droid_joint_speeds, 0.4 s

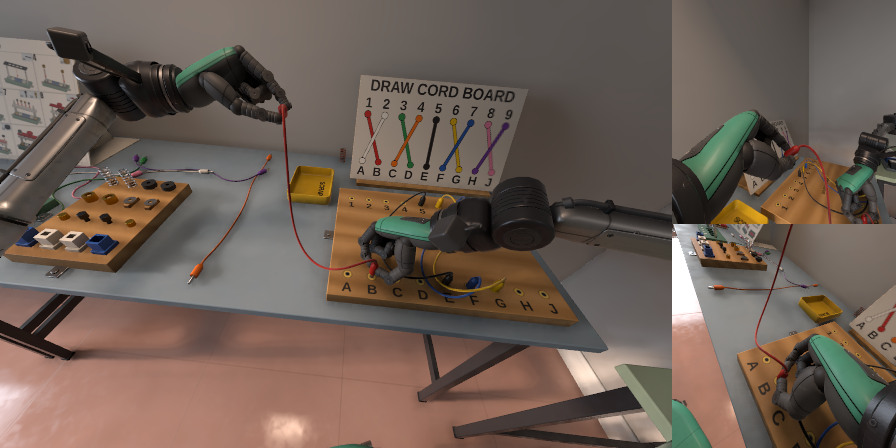R joints -34 97 47 141 80 -44 43, 424 -142 838, -11 30 -95, 92 40 2, 3, tips 18 32 106, 19 55 108, 7 45 62, -10 43 56, -22 42 51. L joints 82 27 -41 75 133 -64 -25, 584 -9 1052, -36 -81 -47, -46 59 -66, 2, tips 16 -34 125, 16 -56 126, 7 -45 63, -10 -43 56, -22 -42 51. Torso joints 126. Base. Camera 216 -18 1162, 70 -18 -69, -19 -98 6

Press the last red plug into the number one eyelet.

[-0.04, 0.01, -0.04, 0.00, -0.07, 0.05, 0.02, 1.00, 0.001, 0.020, -0.010, 0.002, -0.016, -0.011, 0.000, 0.000, 0.000, 0.000, 0.000, 0.000, 0.000, 0.000, 0.000, 0.00, 0.00, 0.00, 0.00, 0.00, 0.00, 0.00, 1.00, 0.000, 0.000, 0.000, 0.000, 0.000, 0.000, 0.000, 0.000, 0.000, 0.000, 0.000, 0.000, 0.000, 0.000, 0.000, 0.000, 0.000, 0.000, 0.000]
